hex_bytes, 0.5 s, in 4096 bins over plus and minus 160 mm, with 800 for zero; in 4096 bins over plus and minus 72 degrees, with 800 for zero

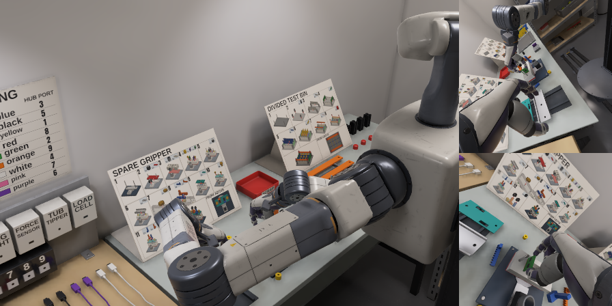R 98 955 1211, -1 100 0, -70 -1 72, 18, tips 15 24 124, 14 69 125, 6 45 63, -10 42 56, -22 41 51. L -44 890 985, 0 100 0, -66 0 -75, 65, tips 15 -7 125, 24 -87 126, 7 -86 126, -10 -40 66, -21 -39 59. Base. Camera 1059, 0 50 87, 100 0 0

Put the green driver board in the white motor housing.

8027FD89F800800800F8880080080080080080080080080080080080080080080080080080080080080054D800800800800800800800800800800800800800800800800800800
